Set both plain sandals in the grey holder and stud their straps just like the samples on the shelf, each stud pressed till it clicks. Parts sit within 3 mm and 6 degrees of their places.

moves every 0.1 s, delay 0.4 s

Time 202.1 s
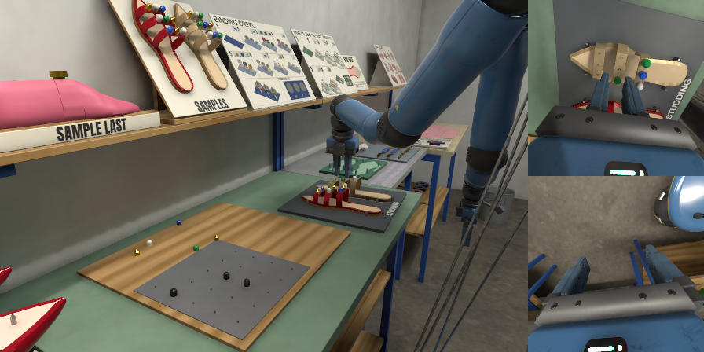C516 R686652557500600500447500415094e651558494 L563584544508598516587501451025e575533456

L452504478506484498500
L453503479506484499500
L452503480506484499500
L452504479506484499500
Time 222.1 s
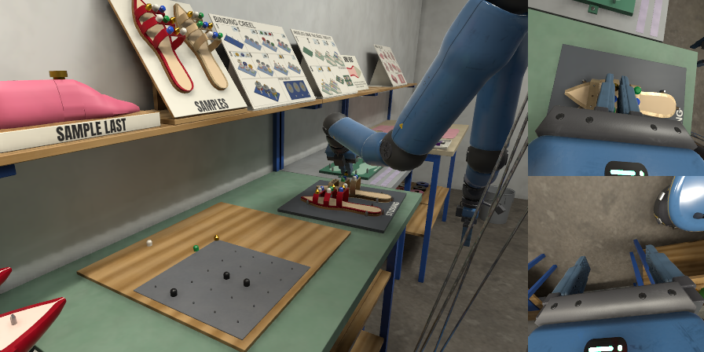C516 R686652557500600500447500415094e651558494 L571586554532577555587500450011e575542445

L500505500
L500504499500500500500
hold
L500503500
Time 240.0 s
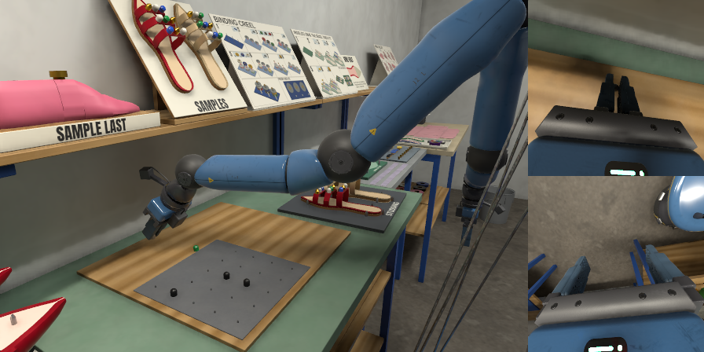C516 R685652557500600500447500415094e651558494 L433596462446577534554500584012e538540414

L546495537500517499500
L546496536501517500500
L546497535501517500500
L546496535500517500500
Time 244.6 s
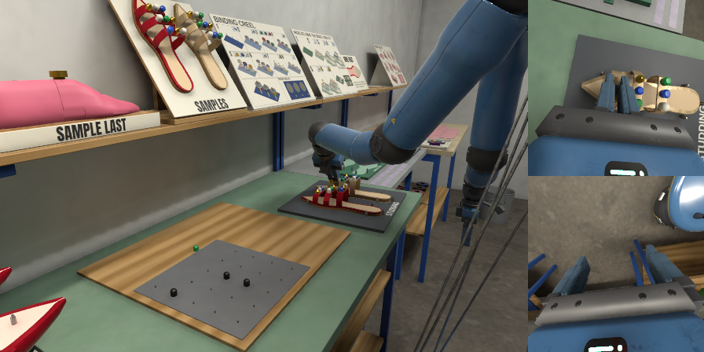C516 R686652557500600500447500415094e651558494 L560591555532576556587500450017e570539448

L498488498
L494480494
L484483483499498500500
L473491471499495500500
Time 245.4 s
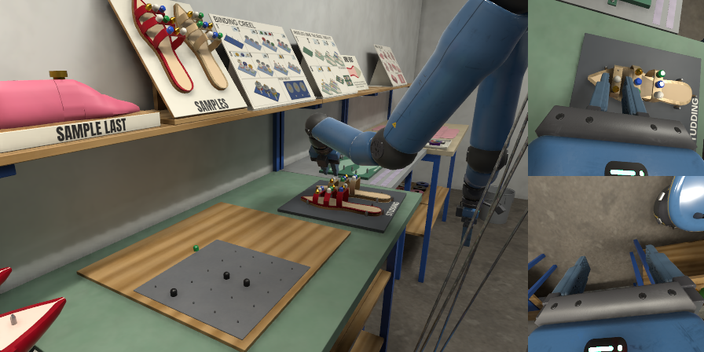C516 R686653557500600500447500415094e651558494 L554585548530577557588500453025e569543441

L462504461498486501500
L461504461498486500500
L460504461498486500500
L459504461498486501500
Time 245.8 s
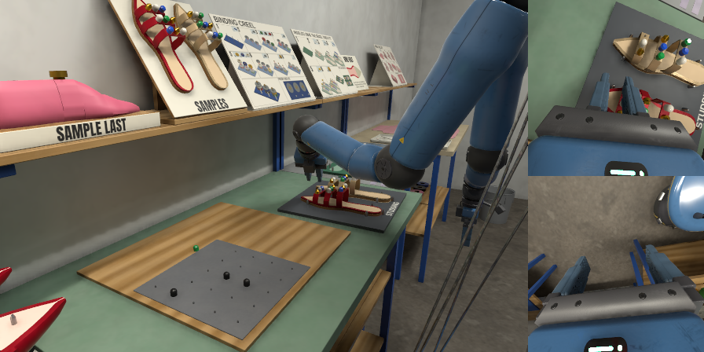C516 R685652557500600500447500415094e651558494 L536586531517579559596500472025e568549429

L460505461497486501500
L462505461497486500500
L461504460498486500500
L459503460498486500500
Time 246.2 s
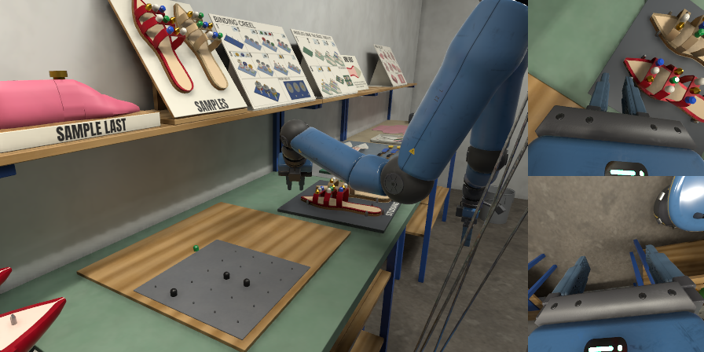C516 R686652557500600500447500415094e651558495 L516588511502581559600500496025e568552419

L460505461498486500500
L461505461498486500500
L462505460497486500500
L461504460497486500500
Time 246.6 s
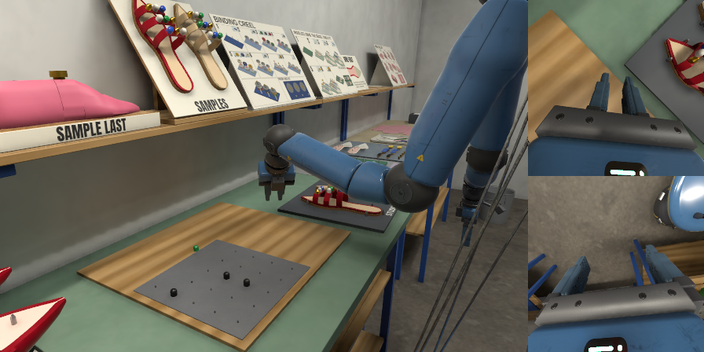C516 R686652557500600500447500415094e651558495 L499590494491582556599500517025e567554413

L461505459498486499500
L461505459498486499500
L461504459498486500500
L462504459498486500500
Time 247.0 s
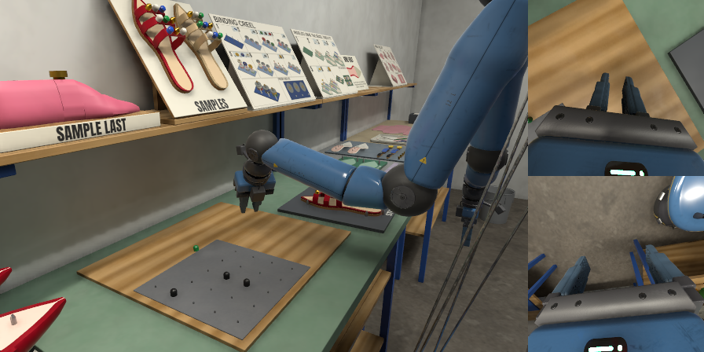C516 R686652557500600500447500415094e651558494 L484592478481584551594500535025e564553410

L465504462498487499500
L469503468498488499500
L478505477499492500500
L487506486499496500500
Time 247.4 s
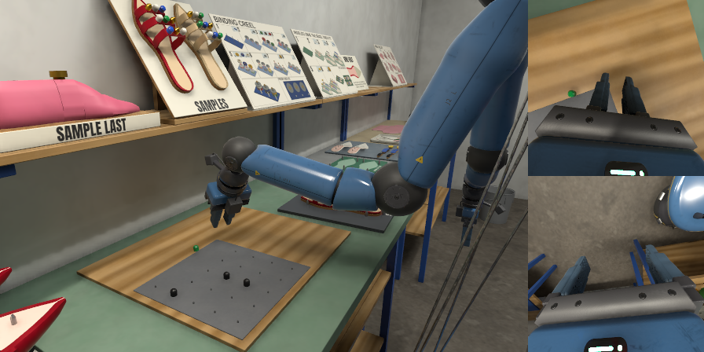C516 R686652557500600500447500415094e651558494 L467594460472586544584500554025e558552407

L494504493499498500500
hold
hold
hold
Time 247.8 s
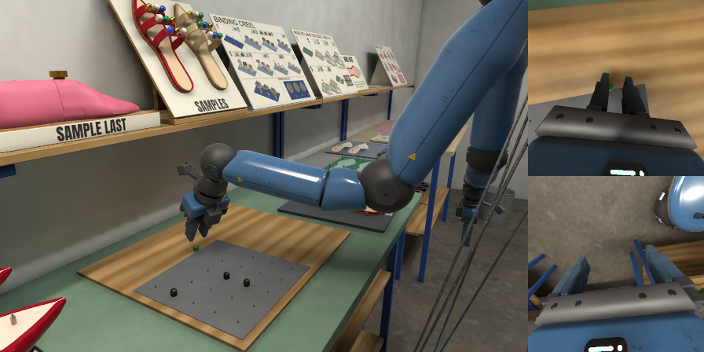C516 R685652557500600500447500415094e651558494 L457596450468587539577500564025e552550405

hold
L500503501496500496500
L501506501491500493500
L500507501490500492500
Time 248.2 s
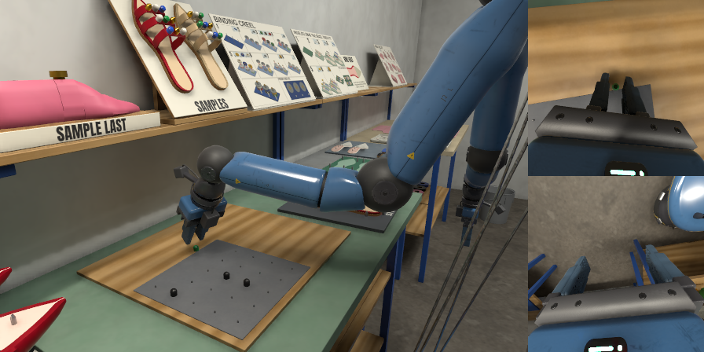C516 R686652557500600500447500415094e651558494 L456596449468587538577500564025e552550405

L500509501490500492500
L501509501493500494500
L502508500496500496500
L501505499
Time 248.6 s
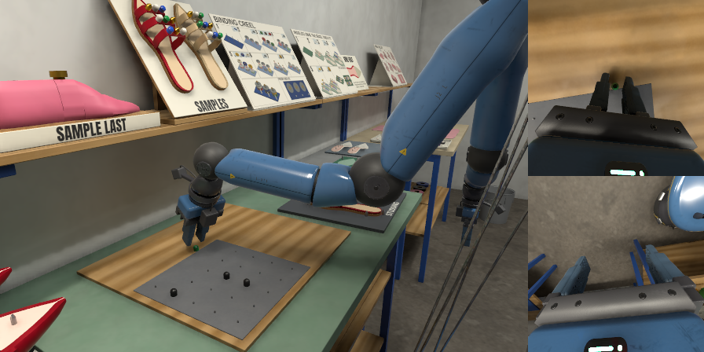C516 R686652557500600500447500415094e651558494 L456599449475593529577500564025e547547408

hold
hold
hold
L500500500500500500475
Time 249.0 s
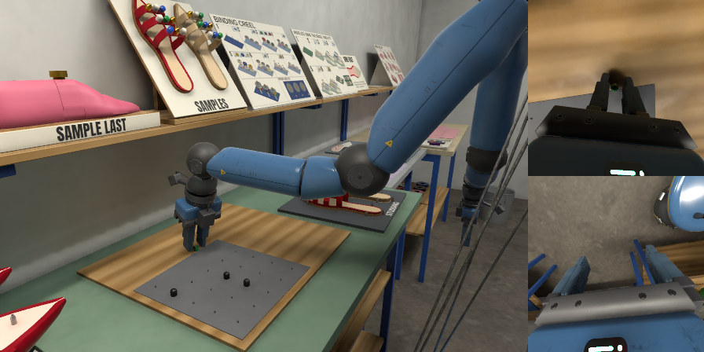C516 R685652557500600500447500415094e651558494 L457602450482596522577500564025e543544411

hold
hold
L500499500
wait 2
L501498500
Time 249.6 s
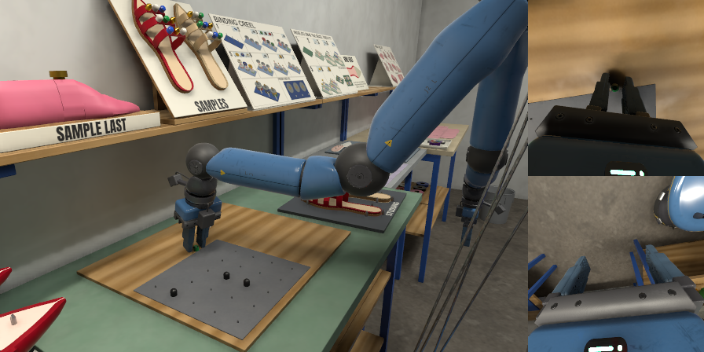C516 R686652557500600500447500415094e651558494 L457602450482596522577500564015e543544411

L504490503
L509483508
L519485518500503500500
L529490528501507501500
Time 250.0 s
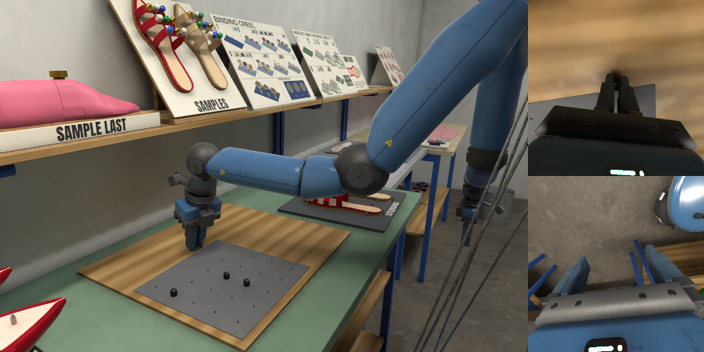C516 R685652557500600500447500415094e651558494 L457601450482596522577500564012e543544411

L535494535501510501500
L536496538502512501500
L536497539502513501500
L537496539502513501500
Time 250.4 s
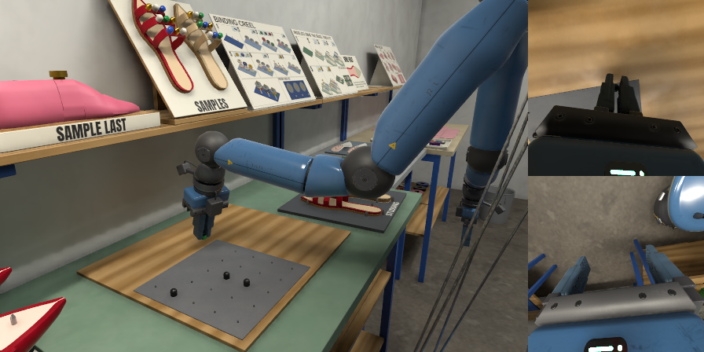C516 R685652557500600500447500415094e651558494 L465596457482595523580501560012e549547412

L537496539503513500500
L536496539503513500500
L535496540503513501500
L536495540503513501500
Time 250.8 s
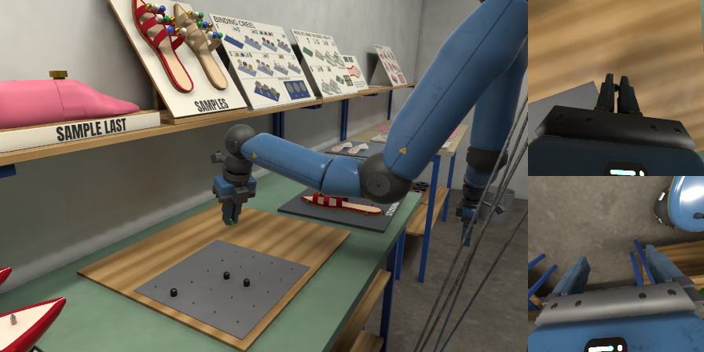C516 R686652557500600500447500415094e651558494 L483594476485594529591501542012e557550415

L536494539503513500500
L536493538503513500500
L536493537503513500500
L536494537503513500500
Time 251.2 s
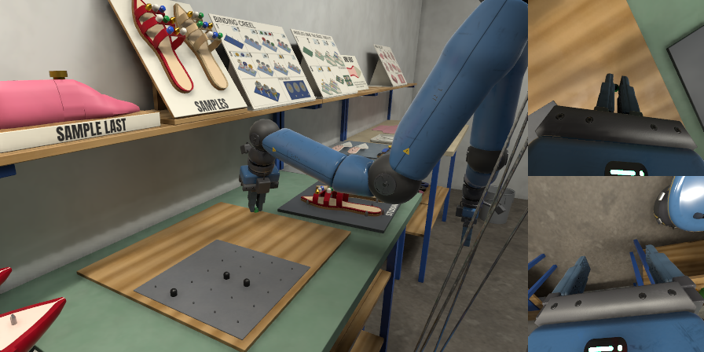C516 R686652557500600500447500415094e651558494 L499592494491593536597501523012e562551419

L536495538502513500500
L537495539502513500500
L537494539503513499500
L536494538503513499500
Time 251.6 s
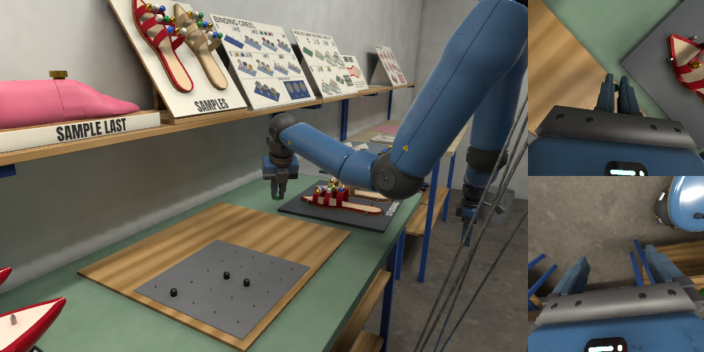C516 R686652557500600500447500415094e651558494 L513590508497592540600501506012e565550424

L536495538503513499500
L537496538503513499500
L537497538503513499500
L537497536503513500500
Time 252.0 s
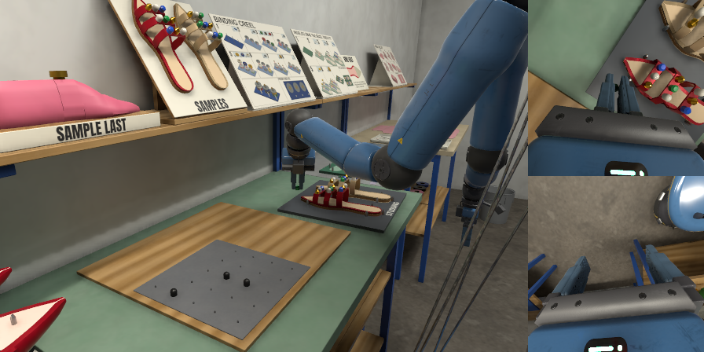C516 R686652557500600500447500415094e651558494 L529587525506590543599500486012e567547433

L537496536503513499500
L537496536502513499500
L534496533502511499500
L530498529502509499500
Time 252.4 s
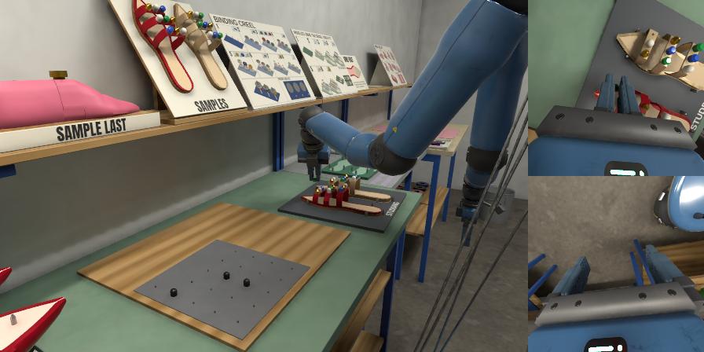C516 R686652557500600500447500415094e651558494 L547586544516588544593501464012e568542443

L519504519
L509510510
L502508504
hold
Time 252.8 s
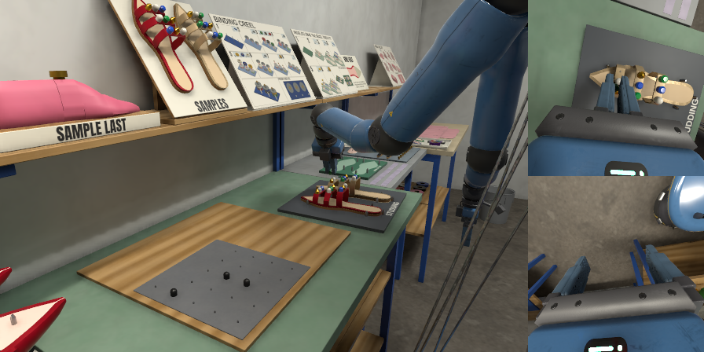C516 R686652557500600500447500415094e651558494 L562585558524587543587500450012e570533455

L499500499
hold
hold
hold
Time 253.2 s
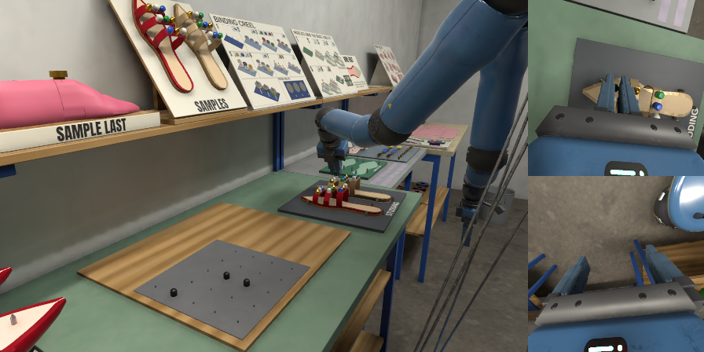C516 R685652557500600500447500415094e651558494 L563588560525587543587500450012e571531458

L500503500
L501506500
L501507500
L500506501
L499505500
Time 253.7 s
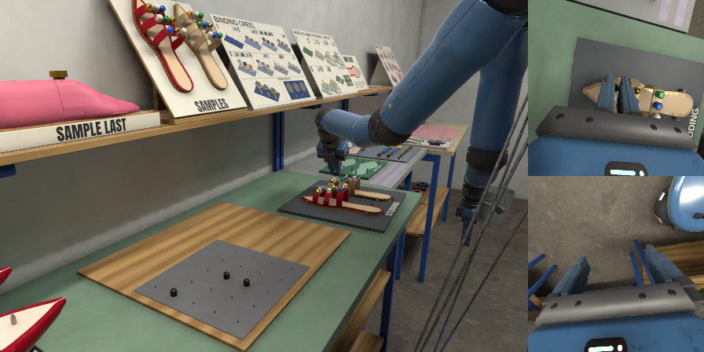C516 R686652557500600500447500415094e651558494 L563589559524587543587500450012e571531458

L500504499
L500503500
hold
L501501500
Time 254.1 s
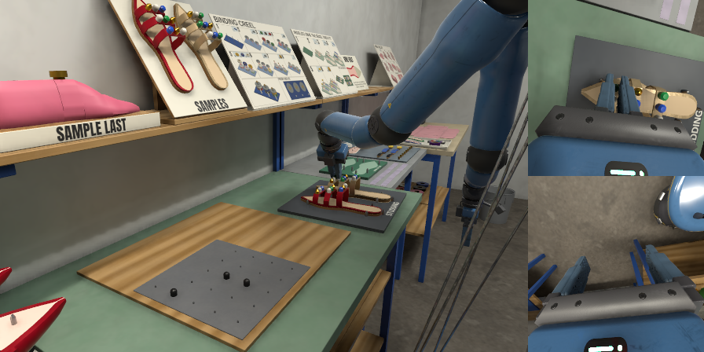C516 R686652557500600500447500415094e651558494 L563591560524587543587500450012e571530458

L501499500
hold
L501499499
hold
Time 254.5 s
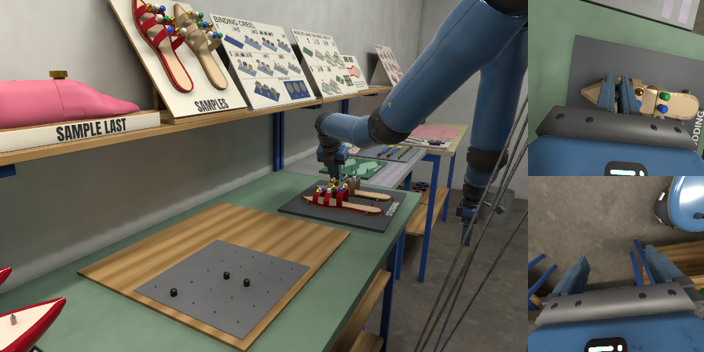C516 R686652557500600500447500415094e651558494 L563591560524587544587501450012e571530458

L501500500
hold
hold
L501500500500501500514
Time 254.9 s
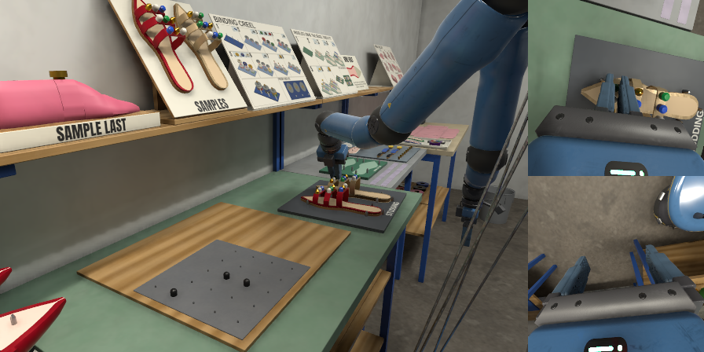C516 R685652557500600500447500415094e651558495 L563591560524587543587500450012e571531458

L501500500500501500506
hold
hold
hold
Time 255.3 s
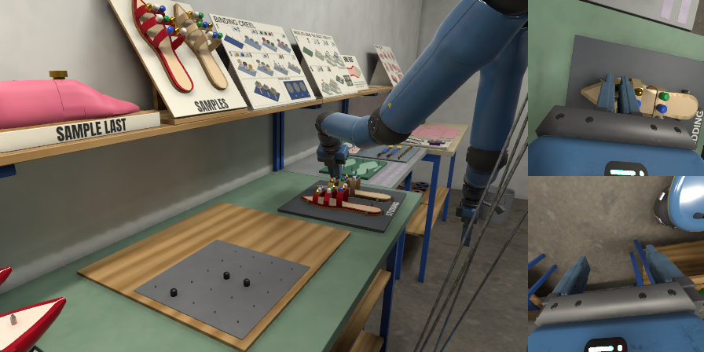C516 R685652557500600500447500415094e651558494 L563591560524587543587501450012e571530458

hold
hold
L499498500
L500497500
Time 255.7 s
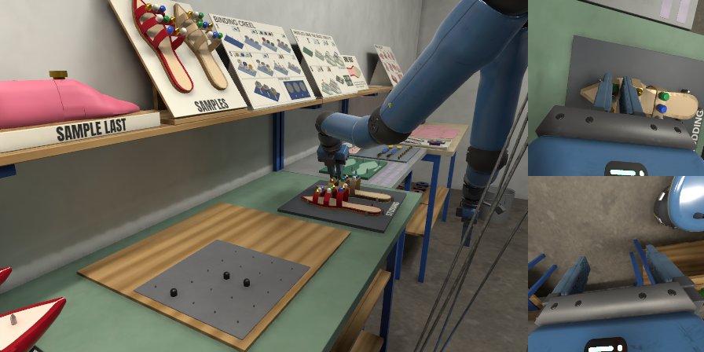C516 R686652557500600500447500415094e651558494 L563591560525587543586500450018e571530458

hold
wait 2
L500499499500500500482
hold
L500500500
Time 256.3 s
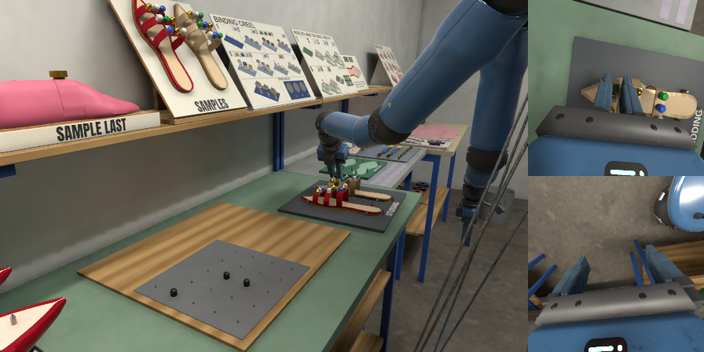C516 R686652557500600500447500415094e651558494 L563591560525587543586500450018e571530458

hold
L500500500
hold
L500501500
L500502500
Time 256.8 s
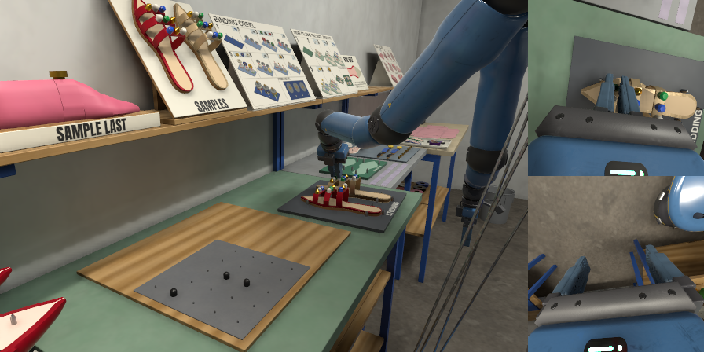C516 R686652557500600500447500415094e651558494 L563591560525587543586500450012e571530458

L500503500
L500504500
L501504500
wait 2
L501502499
L501501499
hold
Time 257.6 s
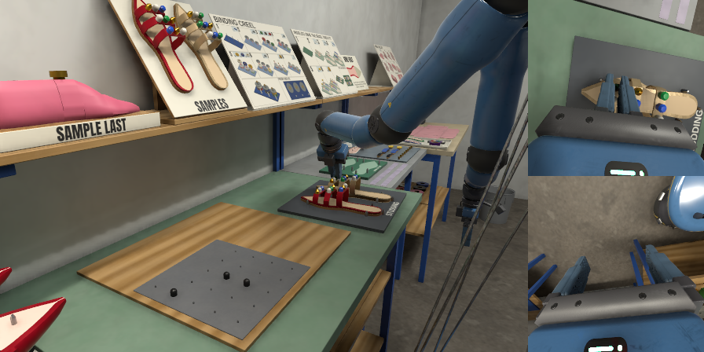C516 R686652557500600500447500415094e651558494 L563591560525587543586501450012e571530458

hold
L501500499500500500514
hold
hold
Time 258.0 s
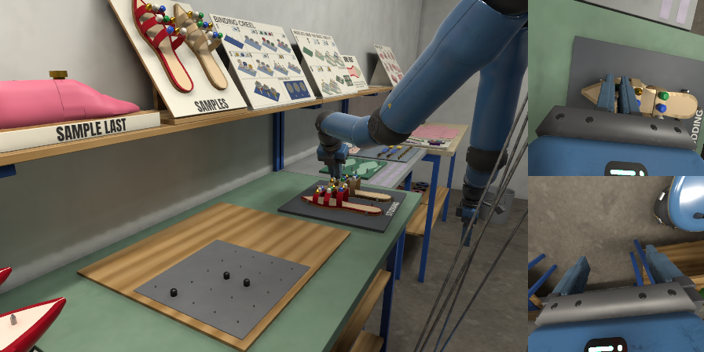C516 R686652557500600500447500415094e651558495 L563591560525587543586501450012e571530458

hold
hold
hold
L500498500
L500491498
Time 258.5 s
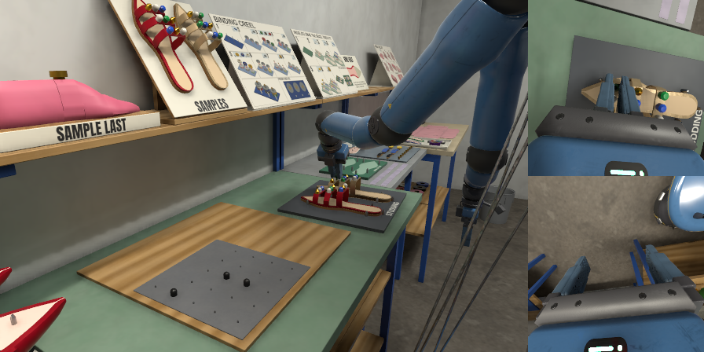C516 R686652557500600500447500415094e651558494 L563591559525587543586500450026e571531458

L501483494
L503479483500499500500
L505480471500497500500
L505484461500492500500
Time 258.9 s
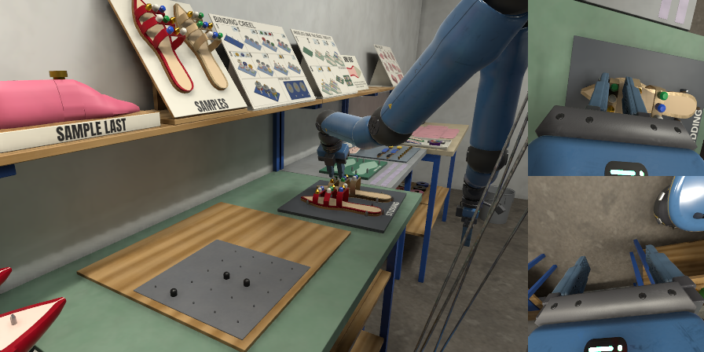C516 R686652557500600500447500415094e651558494 L563589559525587543586501450026e571531457

L505486456500486500500
L505488454500484499500
L505489454500484499500
L503489456499485500500
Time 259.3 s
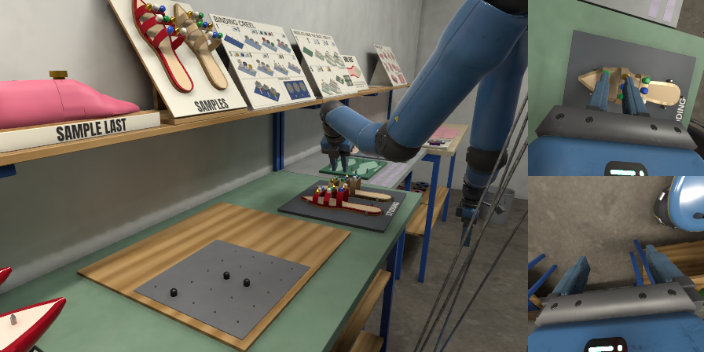C516 R686652557500600500447500415094e651558495 L565581548522587545589501455026e575542445

L502489460499486500500
L502491468500488500500
L502494476500491500500
L501497487
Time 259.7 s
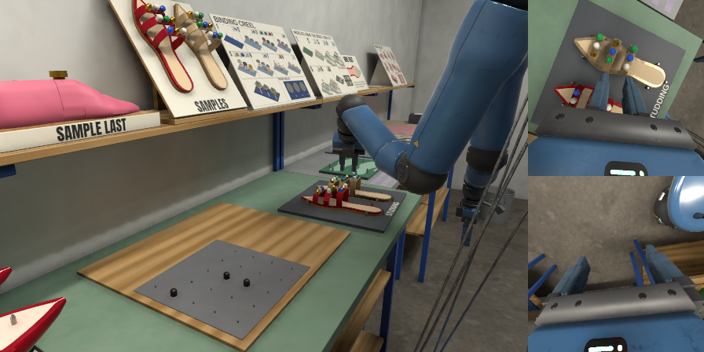C516 R686652557500600500447500415094e651558494 L567575525509587549598501480026e581552427

L500499496499499500500
hold
hold
hold
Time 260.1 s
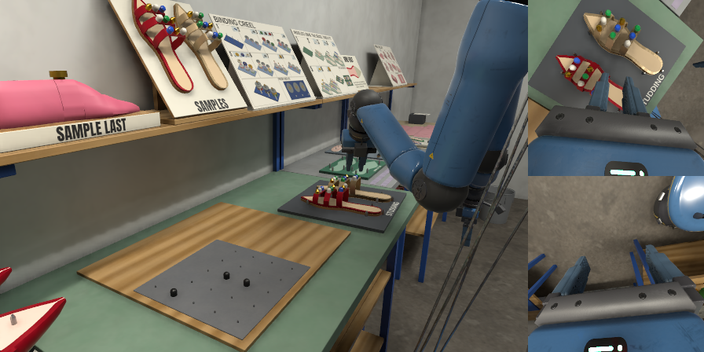C516 R686652557500600500447500415094e651558495 L567572517504586550600501491026e583555417

hold
hold
hold
hold
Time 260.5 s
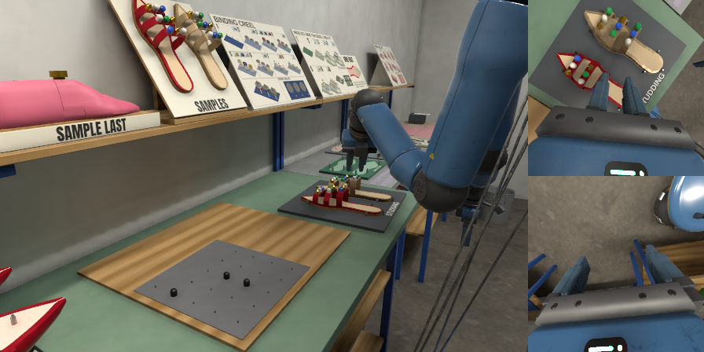C516 R686652557500600500447500415094e651558494 L567572517504587549600501491026e583555418

hold
hold
hold
hold
